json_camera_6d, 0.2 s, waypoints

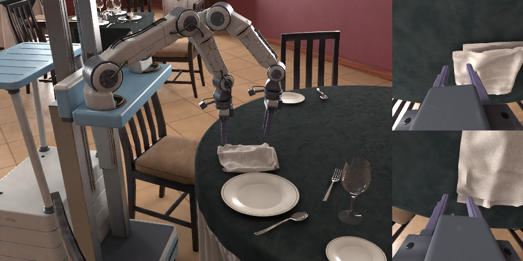R 112 30 1758, 4 90 44, 0 44 -90, 40. L 279 -3 1728, -9 90 43, -1 43 -90, 38. Camera 839, -4 -90 -44
{"right": {"position": [0.112, 0.030, 1.758], "rotation": [0.999, -0.031, -0.019, -0.003, 0.442, -0.897], "gripper": 0.040}, "left": {"position": [0.279, -0.003, 1.728], "rotation": [0.996, 0.088, 0.034, -0.008, 0.435, -0.900], "gripper": 0.038}}

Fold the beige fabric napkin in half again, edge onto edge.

{"right": {"position": [0.116, 0.030, 1.756], "rotation": [0.999, -0.030, -0.020, -0.005, 0.434, -0.901], "gripper": 0.040}, "left": {"position": [0.279, -0.002, 1.728], "rotation": [0.995, 0.093, 0.027, -0.016, 0.433, -0.901], "gripper": 0.038}}
